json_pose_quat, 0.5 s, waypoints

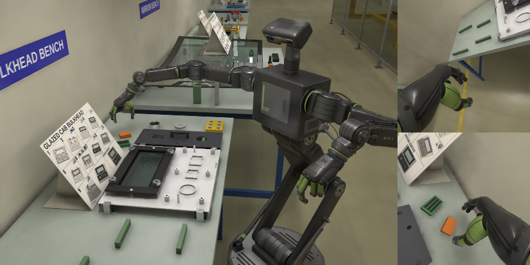R 527 -628 104, 0 0 -100, 99 -15 0, 75, tips 15 2 124, 24 91 126, 6 92 125, -10 40 66, -22 39 59. L 375 452 198, 0 0 -100, -98 18 0, 44, tips 15 -17 124, 23 -76 126, 6 -76 125, -10 -40 66, -22 -39 59. Base. Camera 1151 1029 846, -49 -76 -43, -83 55 -1
{"right": {"position": [0.527, -0.628, 0.104], "rotation": [0.001, -0.757, -0.653, -0.001], "gripper": 0.075, "thumb": [0.015, 0.002, 0.124], "index": [0.024, 0.091, 0.126], "middle": [0.006, 0.092, 0.125], "ring": [-0.010, 0.040, 0.066], "little": [-0.022, 0.039, 0.059]}, "left": {"position": [0.375, 0.452, 0.198], "rotation": [0.001, -0.640, 0.769, -0.002], "gripper": 0.044, "thumb": [0.015, -0.017, 0.124], "index": [0.023, -0.076, 0.126], "middle": [0.006, -0.076, 0.125], "ring": [-0.010, -0.040, 0.066], "little": [-0.022, -0.039, 0.059]}, "base": [0.000, 0.000, 0.000]}

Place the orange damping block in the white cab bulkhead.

{"right": {"position": [0.530, -0.627, 0.022], "rotation": [-0.001, -0.756, -0.654, -0.001], "thumb": [0.015, 0.001, 0.125], "little": [-0.021, 0.039, 0.060]}, "left": {"position": [0.376, 0.452, 0.198], "rotation": [0.001, -0.640, 0.768, -0.002], "middle": [0.006, -0.076, 0.126], "ring": [-0.010, -0.040, 0.065], "little": [-0.021, -0.039, 0.060]}}
